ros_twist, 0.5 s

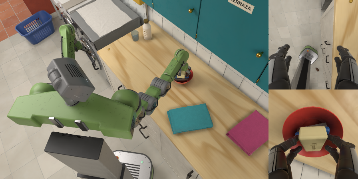R 687 -423 80, 19 -4 -98, 9 100 -2, 70, tips 18 -43 147, 18 43 147, -18 43 147, -18 -42 147. L 605 314 296, 0 0 -100, 60 -80 0, 126, tips 18 74 147, 18 -74 147, -18 -74 147, -18 74 147. Camera -333 -422 1395, 52 21 -83, 18 -97 -14

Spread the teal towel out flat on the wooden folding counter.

right_twist: {linear: {x: -0.017, y: 0.001, z: 0.058}, angular: {x: 0.00, y: 0.00, z: 0.01}}
right_gripper: {position: 0.072}
right_thumb: {thumb_x: 0.000, thumb_y: 0.000, thumb_z: 0.000}
right_index: {index_x: 0.000, index_y: 0.000, index_z: 0.000}
right_middle: {middle_x: 0.000, middle_y: 0.000, middle_z: 0.000}
right_ring: {ring_x: 0.000, ring_y: 0.000, ring_z: 0.000}
left_twist: {linear: {x: 0.000, y: 0.000, z: 0.000}, angular: {x: 0.00, y: 0.00, z: 0.00}}
left_gripper: {position: 0.126}
left_thumb: {thumb_x: 0.000, thumb_y: 0.000, thumb_z: 0.000}
left_index: {index_x: 0.000, index_y: 0.000, index_z: 0.000}
left_middle: {middle_x: 0.000, middle_y: 0.000, middle_z: 0.000}
left_ring: {ring_x: 0.000, ring_y: 0.000, ring_z: 0.000}
